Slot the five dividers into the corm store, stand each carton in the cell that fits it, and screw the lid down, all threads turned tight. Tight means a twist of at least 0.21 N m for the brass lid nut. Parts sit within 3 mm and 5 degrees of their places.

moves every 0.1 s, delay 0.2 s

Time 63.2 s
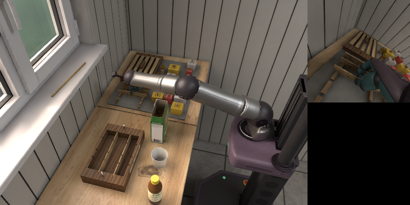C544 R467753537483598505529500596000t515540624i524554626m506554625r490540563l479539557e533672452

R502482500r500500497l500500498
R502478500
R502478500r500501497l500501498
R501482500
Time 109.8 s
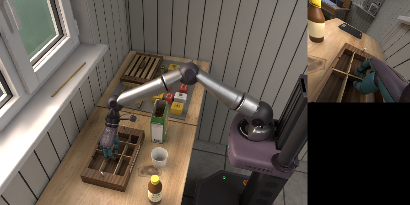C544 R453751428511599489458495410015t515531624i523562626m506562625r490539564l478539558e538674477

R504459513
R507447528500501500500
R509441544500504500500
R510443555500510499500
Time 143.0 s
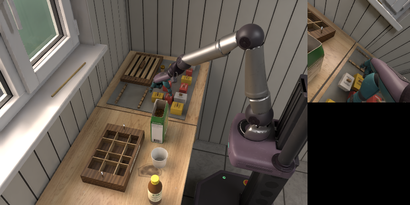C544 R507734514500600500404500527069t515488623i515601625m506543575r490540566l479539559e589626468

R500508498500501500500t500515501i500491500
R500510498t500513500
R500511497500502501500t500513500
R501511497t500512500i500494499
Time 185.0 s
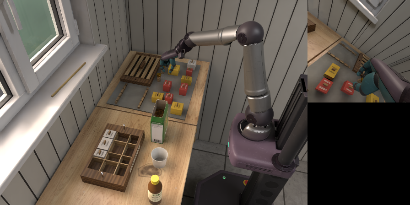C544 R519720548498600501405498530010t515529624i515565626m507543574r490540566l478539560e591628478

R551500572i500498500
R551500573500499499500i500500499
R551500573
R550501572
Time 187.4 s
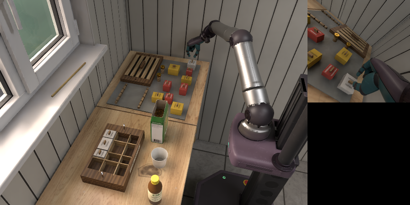C544 R561737607499600500404500528009t515530624i516563626m507543574r490540566l478539560e601659520

R503519496
R502519497
R501517499
R501511499
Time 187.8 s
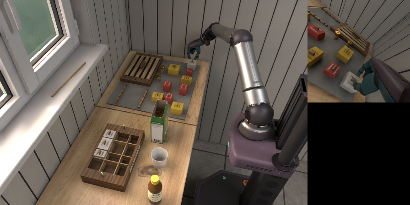C544 R562742606500600499404500529009t515530624i516563626m507543574r490540566l478539560e601659520

R501505499
hold
Rt499505500i500494500
hold
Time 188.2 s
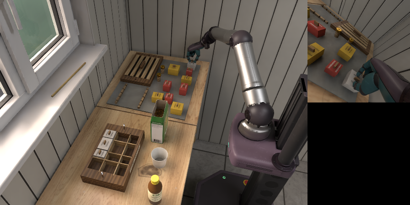C544 R562746606500600499405500530009t515530624i516563626m507543574r490540566l478539560e601661521

Rt500505500i501493500
Rt500505500i501493500
Rt500505500i501493500
Rt500505500
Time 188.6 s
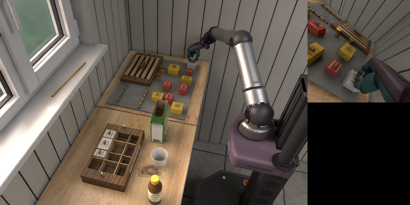C544 R562746606500600499405500530001t515534624i516558626m507543574r490540566l478539560e601661521

Rt500502499i500495498
R501498499t501506497i501491497m500500499r500500499l501501499
R501495498t501510496i502487496m500500497r500500497l501500497
R502488499t501513496i502487496
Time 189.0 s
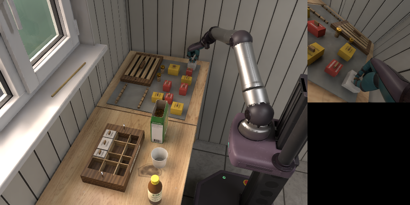C544 R562746606500600499405500530000t515537625i516554626m507543574r490540566l478539560e601661521

R502479499m500500497r500500497l501500497e496493494
R502468500t502513496m500500497r500500497l501500497
R500460499t502512496m500500497
R500462499m500500497r500500497l500500498
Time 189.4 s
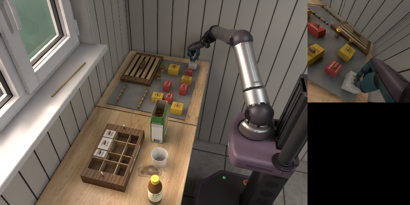C544 R562744606500600499405500530000t514536624i516552626m507543571r490540563l479539557e601660520

R500469498i502489496m500500497r500500497l500500498
R500482498
R500490498m500500497r500501498l500501498
hold
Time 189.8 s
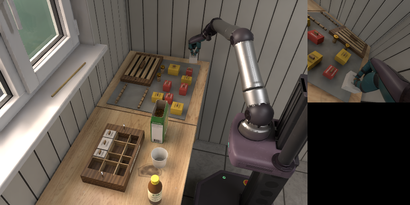C544 R562732606500600500405500530000t514536624i517552626m507543567r490540560l479539554e600656517

hold
Rt503514496i501492497m500501498r500501499l500501499
hold
R499496496
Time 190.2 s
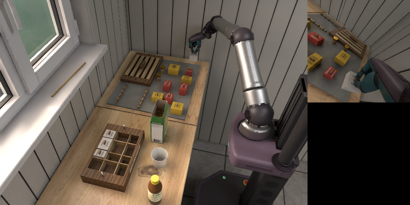C544 R562730606500600500405500530000t514535625i517550625m507543564r490540558l479540552e600655517

R496489490m500501500r499501499l500501499
R489481478
R480473463
R469474448r500502499
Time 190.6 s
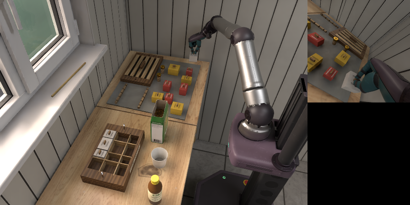C544 R562729605500600499405500530000t515535625i517550625m507545563r490541557l478541551e600654516

R461480437
R455490430
R453496427
R453499426500499500500
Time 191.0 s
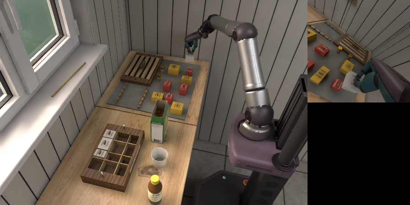C544 R553721591499600500405500530000t515535625i517550625m507545563r490543556l478542551e598642504

R454499424
R454498424
R454498424
R453498425
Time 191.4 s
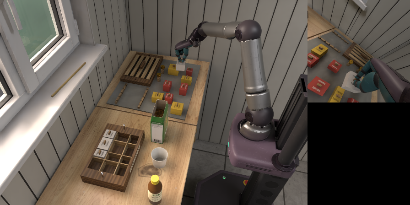C544 R536720567499600500404500529000t515535625i517550625m507545563r490543556l478542551e595632488

R453499426500499500500
R452499426
R452500426
R452500425
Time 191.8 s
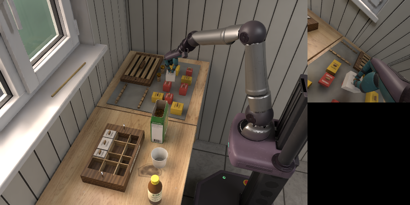C544 R520720542500600500404500529000t515535625i517550625m507545563r490543556l478542551e593627475

R453501426t503515495i501493497
R454501426
R455501425
R456499425500499501500
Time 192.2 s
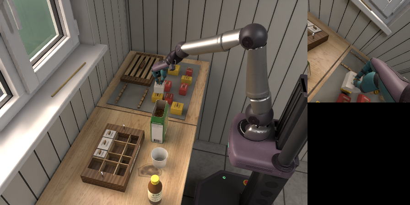C544 R503721517500600500404500528000t515535625i517550625m507545563r490543556l478542551e591625465

R456498426
R455497427e476506466
R454498426
R453498425
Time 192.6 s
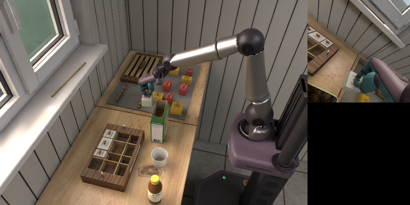C544 R487721493499600500404499528000t515535625i517551625m507545563r490543556l478542551e585625456

R453498424
R454498426
R455499427500499500500
R455499428
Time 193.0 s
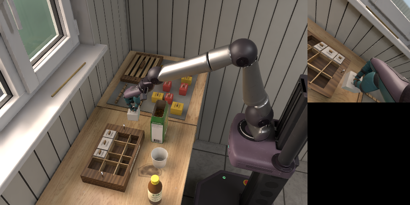C544 R471720468499600500404499527000t515535625i517551625m507545563r490543556l478542551e575629444

R454498428
R453498428
R453499428499499501500
R457506432
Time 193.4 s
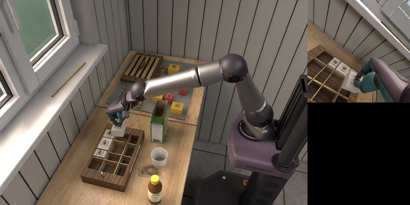C544 R455720444500600500404500527000t515535625i517551625m507545563r490543556l478542551e565636431

R463515440
R473523455
R483527473500500501500
R492522488
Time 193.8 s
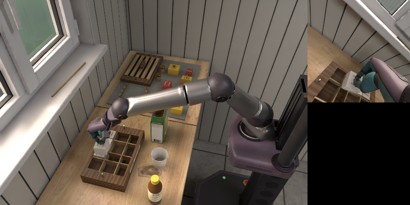C544 R440722421500600500403500526000t515535625i517551625m507545563r490543556l478542551e554649421

hold
R501504499
hold
hold
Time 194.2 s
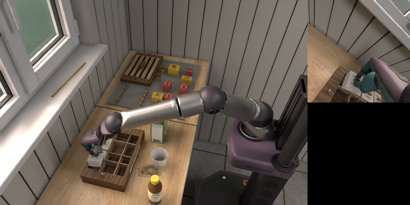C544 R435730413499600500403499526000t515535625i517551625m507545563r490543556l478542551e549657417

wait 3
R502498502
R502499503
hold
hold
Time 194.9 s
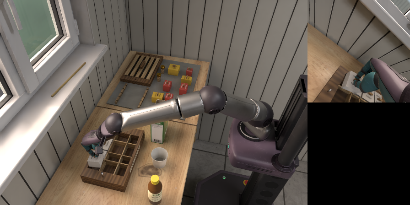C544 R435730413499600500403499526000t515535625i517551625m507545563r490543556l478542551e549656417

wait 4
R500499501500501500500
R499500501500502500500
R499501501500504500500
R499502500500504500500
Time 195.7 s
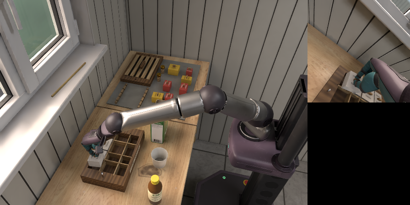C544 R435730414499600500404499526000t515535625i517551625m507545563r490543556l478542551e549656417

R499502500500505501500
R499502501500505501500
R498502501500505501500
R498503501500504500500
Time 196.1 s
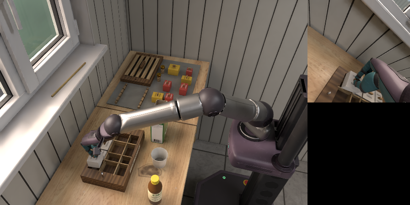C544 R434731414499600500405499531000t515535625i517551625m507545563r490543556l478542551e548658416

R498505501500504500500
R499507501500504500500
R500509501
R501511500
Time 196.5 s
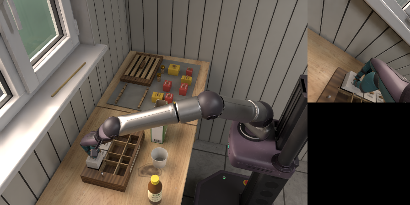C544 R433733414499600500407499536000t515535625i517551625m507545563r490543556l478542551e547661415

R501508501
hold
R501500501
hold
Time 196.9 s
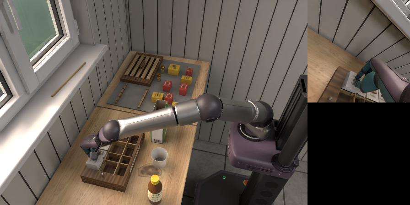C544 R433736414498600500407499538000t515535625i517551625m507545563r490543556l478542551e546663414

hold
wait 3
R502506501
R502513501
R502519501
